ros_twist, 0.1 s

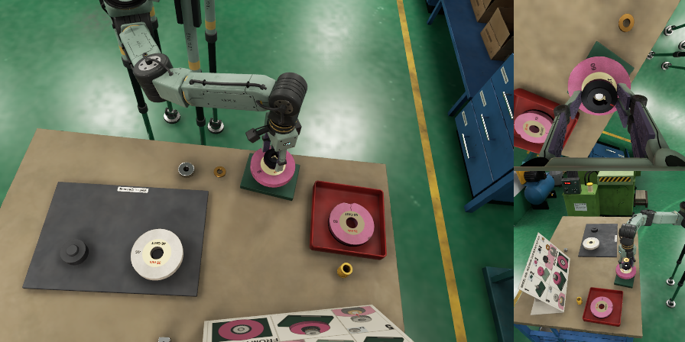R 581 533 126, 0 0 -100, -85 -53 0, 56. Camera 1104 543 951, -49 -5 -87, -22 97 7

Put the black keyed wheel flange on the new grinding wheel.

twist: {linear: {x: 0.003, y: 0.003, z: -0.021}, angular: {x: 0.00, y: 0.00, z: -0.04}}
gripper: {position: 0.047}
